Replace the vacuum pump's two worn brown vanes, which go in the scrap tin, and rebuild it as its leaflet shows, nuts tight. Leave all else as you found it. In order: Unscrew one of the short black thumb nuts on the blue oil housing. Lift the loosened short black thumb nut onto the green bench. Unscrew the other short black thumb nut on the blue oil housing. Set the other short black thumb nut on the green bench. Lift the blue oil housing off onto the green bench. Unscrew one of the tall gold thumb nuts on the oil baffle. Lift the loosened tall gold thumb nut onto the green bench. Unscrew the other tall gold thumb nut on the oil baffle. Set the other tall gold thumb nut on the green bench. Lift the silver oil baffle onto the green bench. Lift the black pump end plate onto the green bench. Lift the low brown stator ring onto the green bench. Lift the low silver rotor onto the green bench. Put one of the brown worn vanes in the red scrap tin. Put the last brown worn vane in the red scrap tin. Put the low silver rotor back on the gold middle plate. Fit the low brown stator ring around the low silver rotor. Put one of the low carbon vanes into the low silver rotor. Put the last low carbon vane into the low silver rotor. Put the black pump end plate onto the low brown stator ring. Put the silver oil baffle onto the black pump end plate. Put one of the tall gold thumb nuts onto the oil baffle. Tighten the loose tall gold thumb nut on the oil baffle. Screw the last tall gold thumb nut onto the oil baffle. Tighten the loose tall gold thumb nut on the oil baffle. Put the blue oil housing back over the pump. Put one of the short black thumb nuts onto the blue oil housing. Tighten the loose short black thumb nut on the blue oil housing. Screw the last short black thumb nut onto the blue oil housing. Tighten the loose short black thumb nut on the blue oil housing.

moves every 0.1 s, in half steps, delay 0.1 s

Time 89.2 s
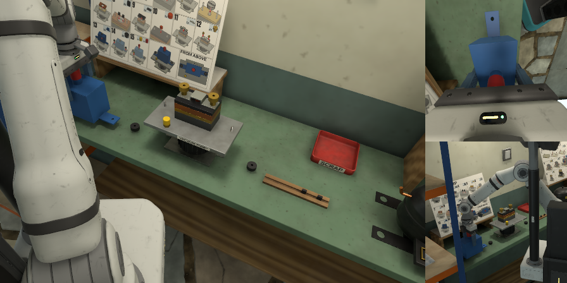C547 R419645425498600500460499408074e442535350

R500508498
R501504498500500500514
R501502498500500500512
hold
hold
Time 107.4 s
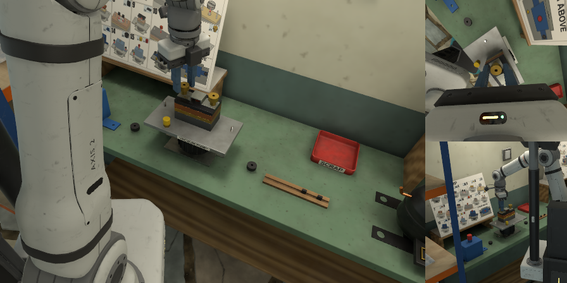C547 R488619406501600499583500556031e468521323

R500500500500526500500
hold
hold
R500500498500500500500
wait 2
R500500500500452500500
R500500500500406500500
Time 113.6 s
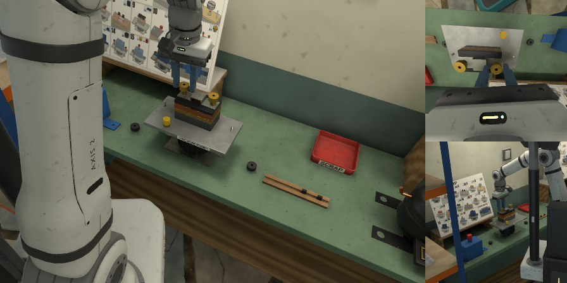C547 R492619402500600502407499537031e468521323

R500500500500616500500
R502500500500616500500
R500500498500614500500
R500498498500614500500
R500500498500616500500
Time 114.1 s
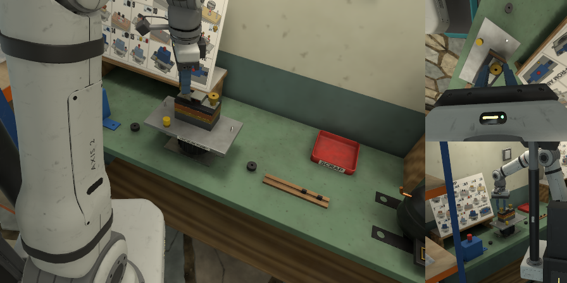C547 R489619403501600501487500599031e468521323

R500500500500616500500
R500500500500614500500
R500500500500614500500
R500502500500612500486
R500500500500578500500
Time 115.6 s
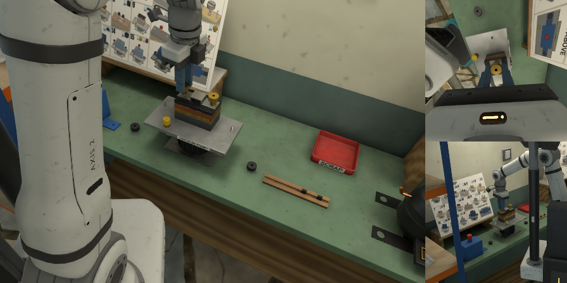C547 R489619404501600500541500591022e468521323

R498498500500384500500
R498500500500386500500
R498500500500386500500
R498500500500384500500
R498500500500384500500
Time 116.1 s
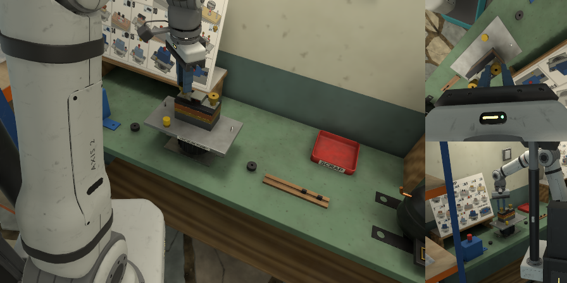C547 R490619402501600501441500580022e468521323

R498500500500384500500
R498500500500384500500
R500500498500384500500
R500498500500386500500
R500498500500386500500
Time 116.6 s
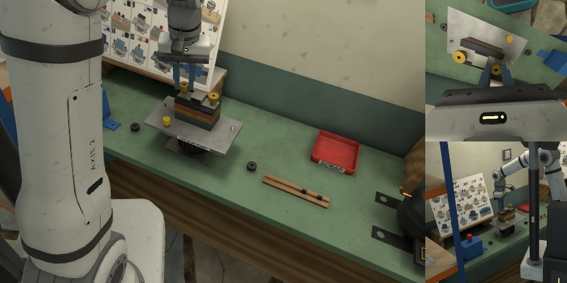C547 R493619403499600501401500487022e468521323

R500500500500384500500
R500500500500384500500
R502500500500384500500
R502500500500384500500
R502500500500386500500
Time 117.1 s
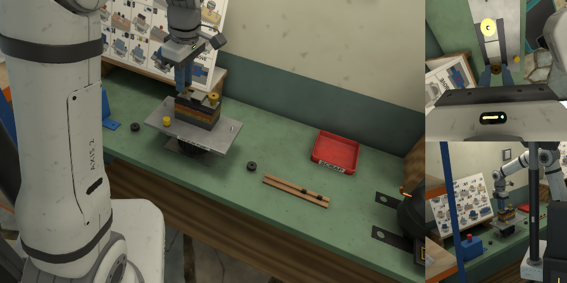C547 R493619405499600500462499407022e468521323

R502500500500386500500
R502500501500384500500
R500500502500384500500
R500500502500384500500
R500500502500392500500
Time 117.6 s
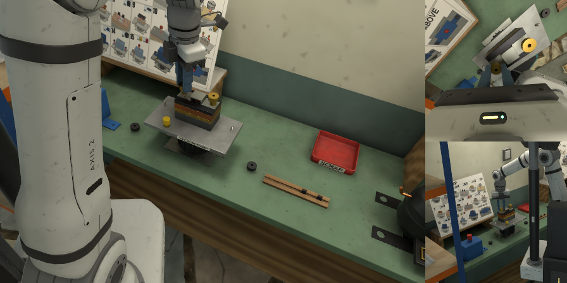C547 R492619407499600499562499421022e468521323

R500500502500432500500
R500500502500474500500
hold
hold
R500500502500502500514
R500500502500502500509
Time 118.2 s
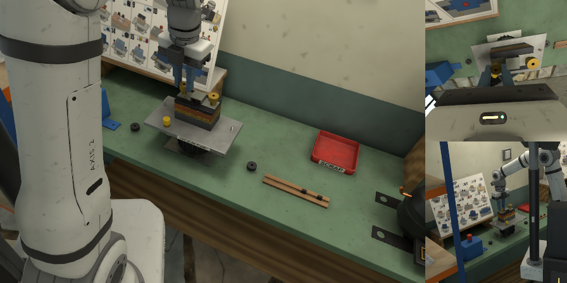C547 R491619407500600498588499453022e468521323

hold
hold
hold
hold
R500500500500508500500
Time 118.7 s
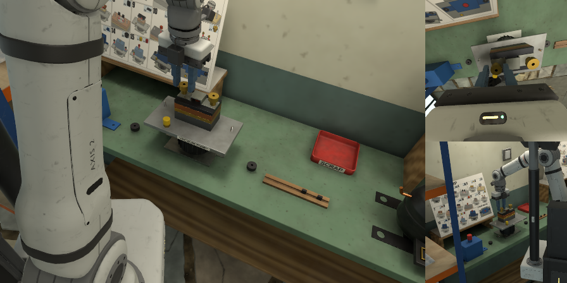C547 R491619407500600498588499453031e468521323

R500500498500546500500
R500500498500588500500
R500500500500612500500
R502500500500616500500
R502500500500616500500
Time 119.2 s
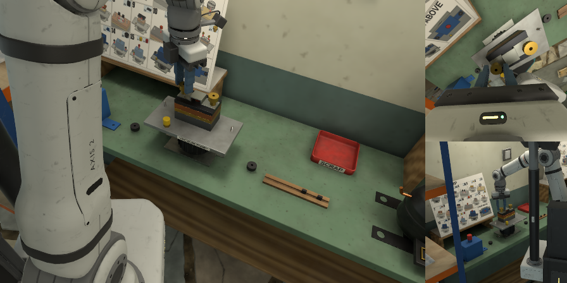C547 R492619407499600499551499414031e468521323

R500498500500614500500
R498498500500614500500
R498500500500616500500
R500500500500616500500
R500500500500616500500
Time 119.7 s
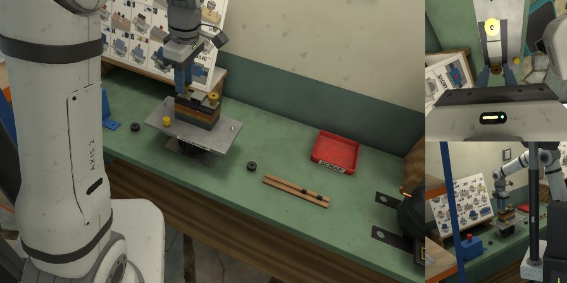C547 R494619405499600500450500413031e468521323

R500500500500614500500
R500498500500614500500
R500498500500616500500
R500500500500616500500
R501500498500616500500
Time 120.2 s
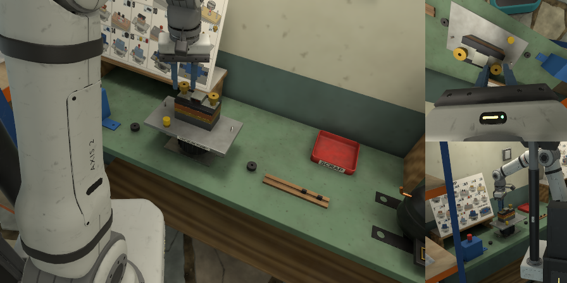C547 R493619403500600502400500501031e468521323

R501500498500614500500
R500500498500614500500
R500500500500616500500
R500500500500616500500
R500500500500616500500
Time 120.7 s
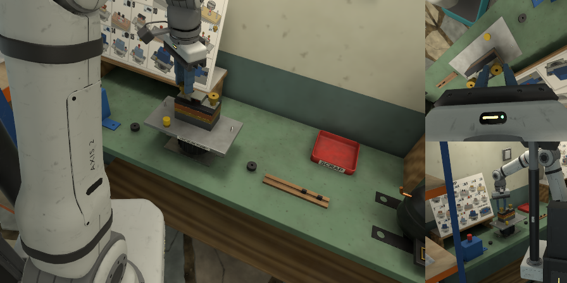C547 R490619402501600501451500587031e468521323

R500498500502614500500
R499498502502614500500
R499498502500616502500
R500500502500616502500
R502502500500616500500
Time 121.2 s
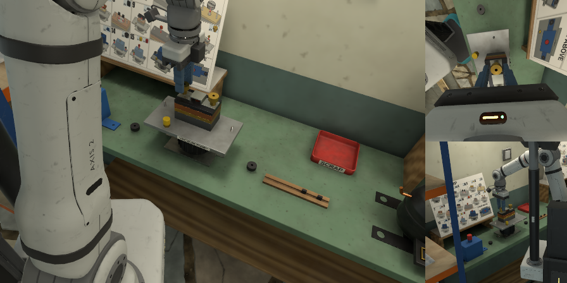C547 R488619404501600500552500585031e468521323

R500500500500608500486
R498500500500568500500
R500500500
hold
R500500500500500500500
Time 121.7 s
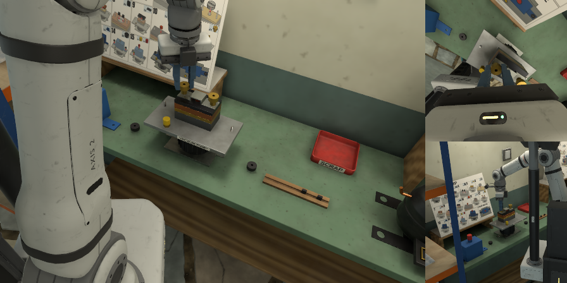C547 R489619406501600499596500529023e468521323

hold
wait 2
R500498500500454500500
R500498500500408500500
R500498500500388500500
R500498500500386500500
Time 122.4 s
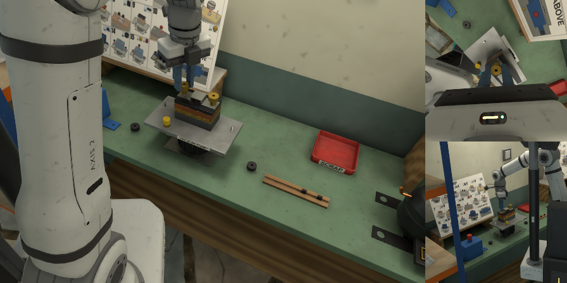C547 R488619405501600499575500566022e468521323

R502498500500386500500
R502498500500386500500
R502498500502388500500
R502498500502388500500
R502498501500386500500
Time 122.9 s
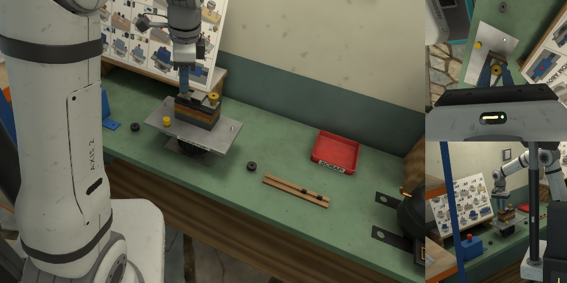C547 R489619403501600501481499598022e468521323

R502498501500386500500
R502500501502386500500
R502500501502386500500
R500500502500386500500
R500500502500388500500
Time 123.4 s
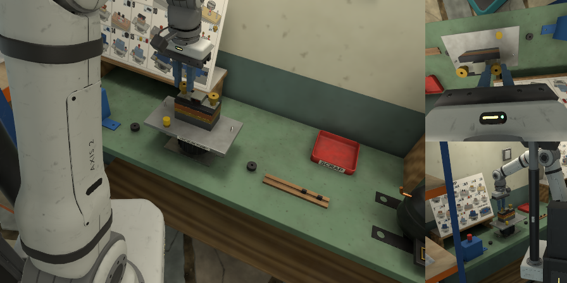C547 R492619402500600501406499533022e468521323

R500500502502388500500
R499500502502386500500
R500500502500386500500
R500500502500386500500
R500500502500386500500
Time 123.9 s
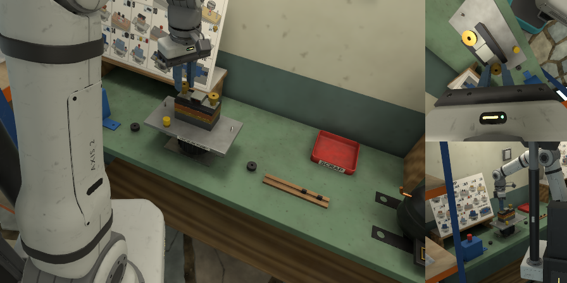C547 R494619404499600501423499436022e468521323

R499500502500386500500
R498500500500388500500
R498500499502388500500
R498498499500386500500
R498496499500394500500
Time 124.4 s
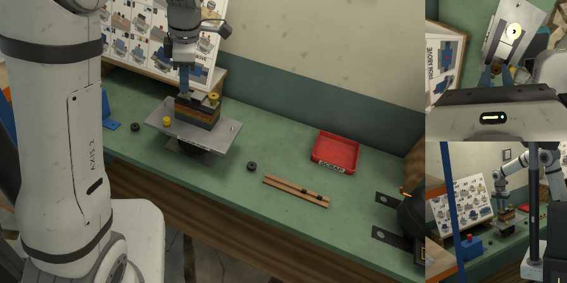C547 R493619406499600500517500401022e468521322

R498494499500434502500
R498494499500474502500
hold
hold
hold
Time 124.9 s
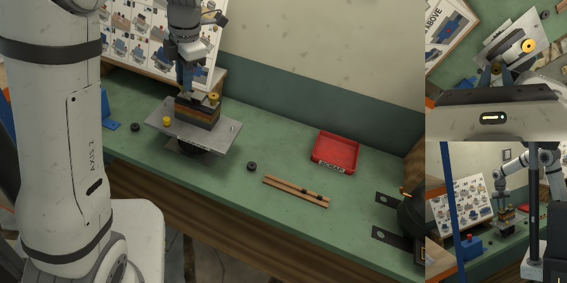C547 R492618407499600499555500416022e468520322

R498484500
R496470501500506500500
R491466504500518500500
R485474508500532500500
R477492514500548500500
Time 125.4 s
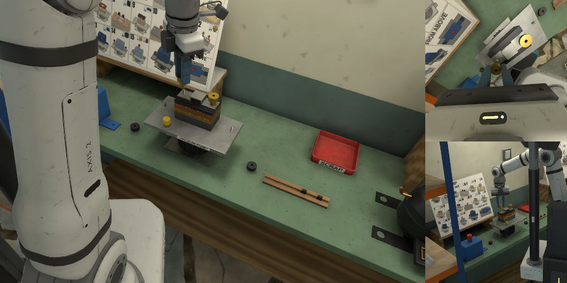C547 R491613408499600499547500412022e467520321

R470508518500564500500
R462524522500580500500
R459536525500590502500
R456548528500594502500
R456554528500596500500
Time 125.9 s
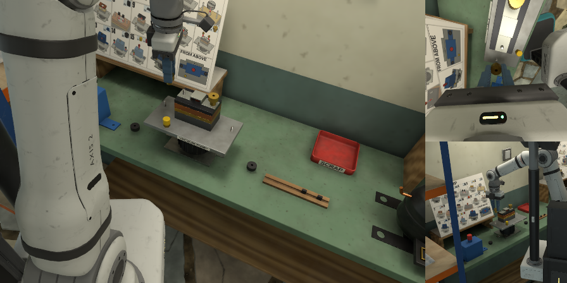C547 R483618412499600500481500402022e466521325

R456558528500598500500
R456560528500598502500
R456562530500598502500
R454564530500596500500
R454568528500596500500
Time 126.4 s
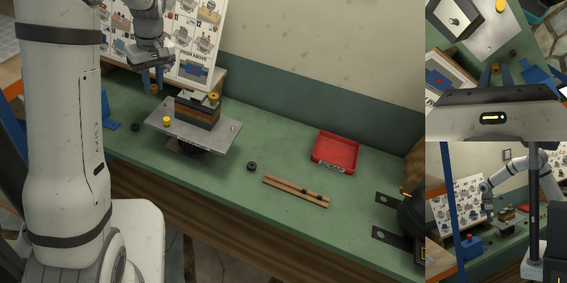C547 R471634417499600501412499453022e463526337

R455572524502596500500
R458576523502592500500
R462578522500582502500
R473572517500558502500
R485560508500534500500
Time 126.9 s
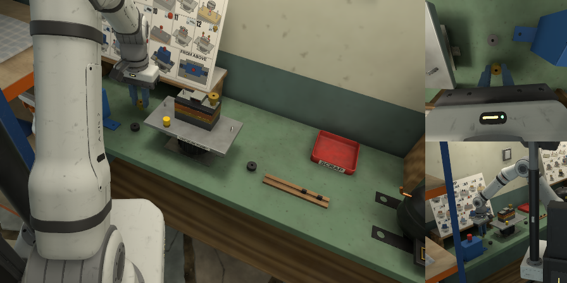C547 R459654423500600501405500531022e459534351

R494538501502516500500
R500520502
R502508501
R502504501500500500515
hold
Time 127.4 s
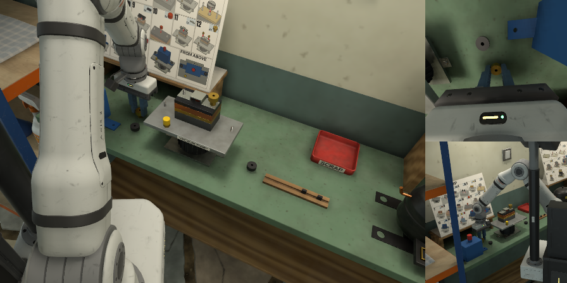C547 R457661423500600502409499541022e458538357

hold
hold
hold
hold
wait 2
R498484499
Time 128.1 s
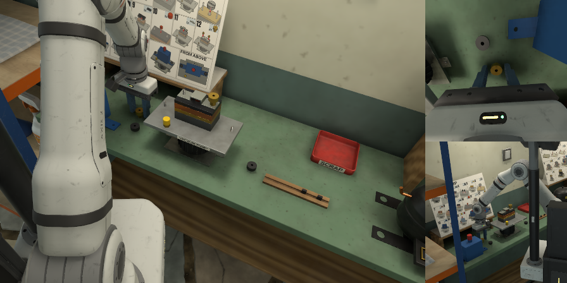C547 R457662423500600502409500541037e458538357

R500464498500502500500
R507438494500510500500
R518418491500524500500
R535402483500548500500
R549394475498572500500
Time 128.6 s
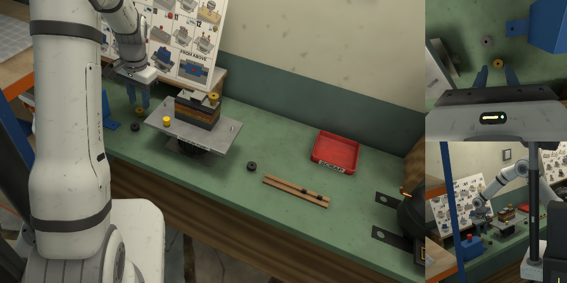C547 R459650422501600502412500548037e459533350

R559402471498588500500
R562418468500596500500
R563432463500598500500
R562440459500600500500
R564448461500600500500
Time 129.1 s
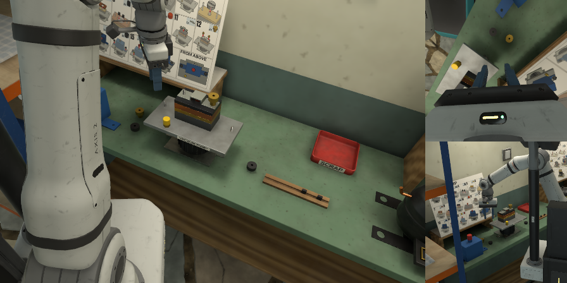C547 R472626415501600501472499596037e464524334

R567454462498598500500
R569458462498598500500
R567462462500598498504
R565470463500598498500
R561476466500598500500
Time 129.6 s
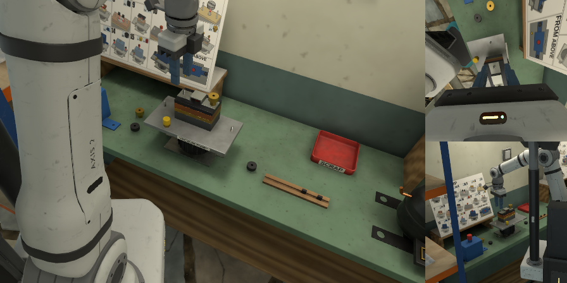C547 R488614407501600500559499581037e468521322

R560482468498594500497
R556490469498586499500
R547506474500570498500
R535520477500554500500
R521534486500534500500
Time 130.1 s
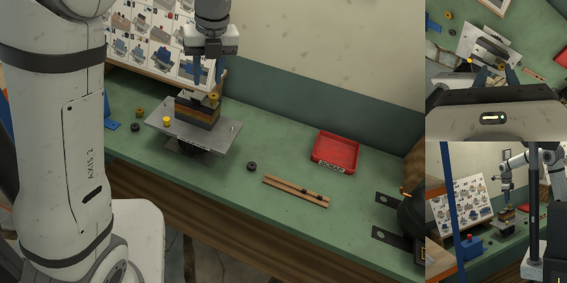C547 R504611400500600499599500514039e470520318

R509544494500516498500
R504538499
R502522500
R502510500
R500504500500500500474
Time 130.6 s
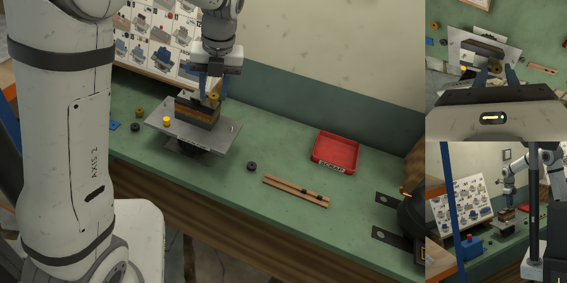C547 R507619398501600498600499497039e472520320

hold
hold
hold
hold
hold
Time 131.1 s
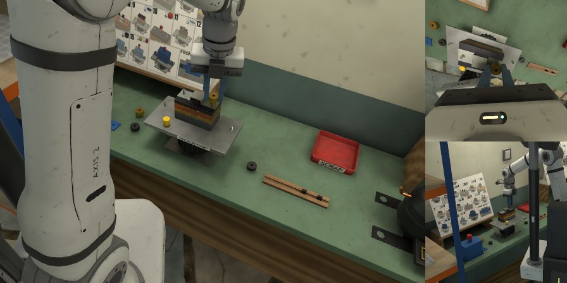C547 R508620398501600498600499497022e472520320

hold
hold
R496498501500452500500
R496498501500404500500
R498498500500382500500
R498498500500380500500
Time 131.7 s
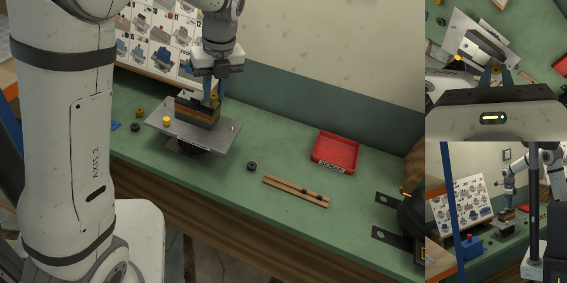C547 R507620397501600499592499540022e472520320

R498498500500380500500
R500498500500380500500
R500498500500380500500
R500496500500380500500
R500496502500382500500
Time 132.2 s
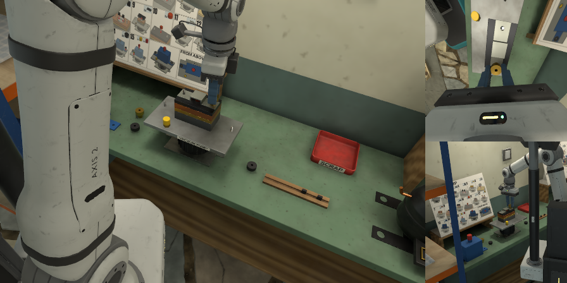C547 R507620395502600501506499600022e472520320

R500498502500382500500
R500498502500382500500
R500498500500382500500
R500498502500382500500
R499498502500382500500
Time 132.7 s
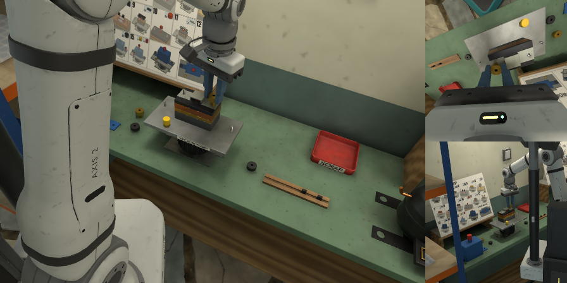C547 R509620393500600502415499553022e472520320

R499498502500382500500
R500498502500380500500
R499498502500380500500
R499498502500382500500
R499498502500382500500
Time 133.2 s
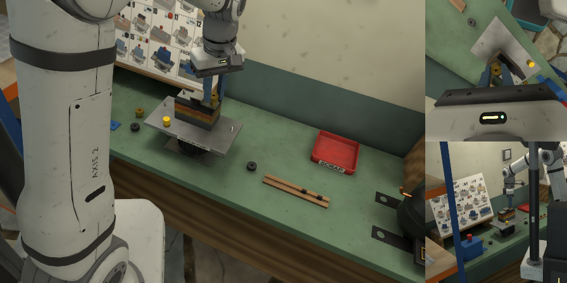C547 R512620395499600501414499449022e472520320

R498498500500382500500
R498498500500382500500
R498498500500382500500
R498498500500380500500
R498498500500380500500
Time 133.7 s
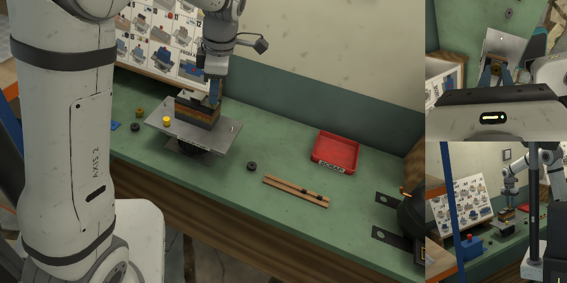C547 R511620398498600499505499400022e472520320

R498498500500382500500
R498498500500390500500
R498498500500430500500
R498500500500474500500
hold
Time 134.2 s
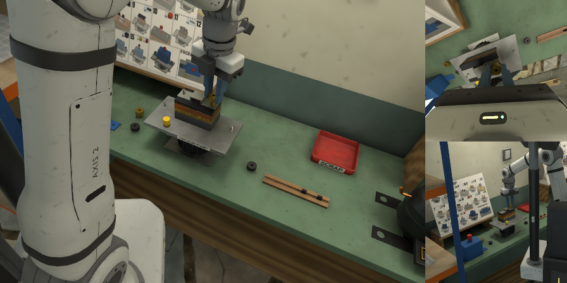C547 R509620399500600498578499438022e472520320

R498500500500500500500
hold
R498500500500500500514
R498500500500500500509
hold
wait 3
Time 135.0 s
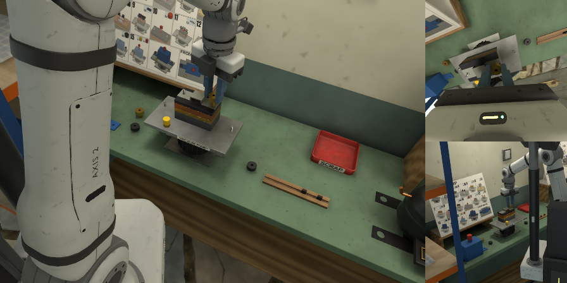C547 R509620399500600498579499439026e472520320

hold
hold
R500498500500510500500
R500498500500548500500
R502500500500590500500
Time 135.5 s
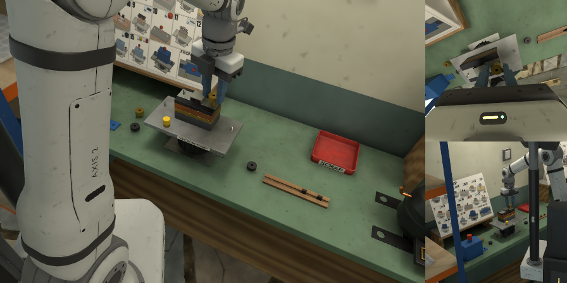C547 R509620399500600498575499434031e472520320

R502500500500610500500
R500500500500614500500
R500500500500616500500
R500500498500616500500
R500500500500616500500
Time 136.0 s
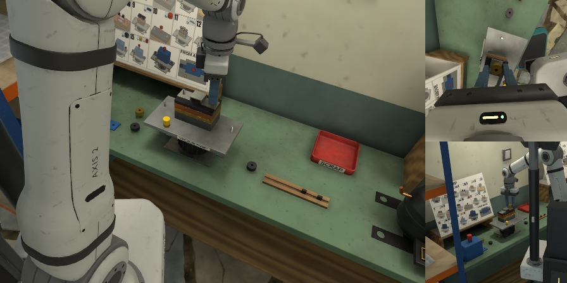C547 R512620397498600500484499401031e472520320

R500498500500614500500
R500498500500614500500
R500500500500616500500
R500500500500616500500
R500500500500616500500
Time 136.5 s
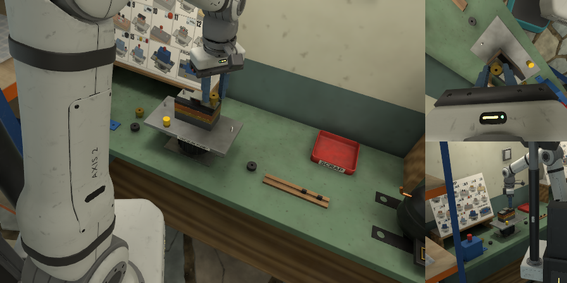C547 R511620395499600501406500466031e472520320

R500500500500614500500
R500500500500614500500
R500500500500616500500
R502500500500616500500
R501500498500616500500
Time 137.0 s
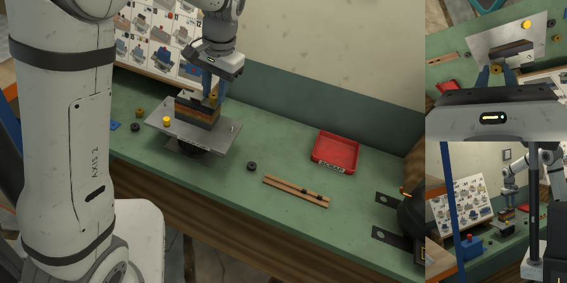C547 R509620394501600502424500565031e472520320

R500498500500616500500
R500498500500614500500
R500500500500614500500
R500500500500616500500
R500500500500616500500
